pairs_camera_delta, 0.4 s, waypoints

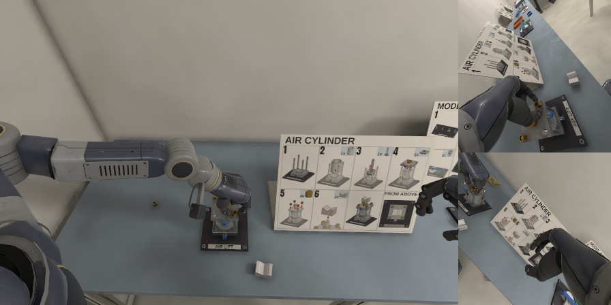R 378 124 408, 0 71 71, -26 -68 68, 34, tips 15 22 125, 23 71 125, 6 71 125, -10 41 66, -21 39 60. L 14 158 600, -1 70 71, -99 9 -10, 8, tips 15 -31 124, 16 -62 125, 7 -45 62, -11 -42 56, -22 -42 51. Base. Head 15 45. Camera 667, 0 -71 -71

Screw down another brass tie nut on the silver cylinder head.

R: position x=+1 y=+0 z=+1 grip=-1 thumb thumb_x=+0 thumb_y=+0 thumb_z=+0 index index_x=+0 index_y=+0 index_z=+0 ring ring_x=+0 ring_y=+0 ring_z=-1 little little_x=+0 little_y=+0 little_z=+0 | L: position x=+1 y=+2 z=-1 rotation rx=+0.0 ry=-20.7 rz=-21.1 grip=+1 thumb thumb_x=+0 thumb_y=+1 thumb_z=+0 index index_x=-1 index_y=-2 index_z=+0 middle middle_x=+0 middle_y=+1 middle_z=+6 ring ring_x=+1 ring_y=+2 ring_z=+6 little little_x=+1 little_y=+2 little_z=+5 | base forward=+0 left=+0 turn_left=+0.0 | head pan=+0.0 tilt=-0.1
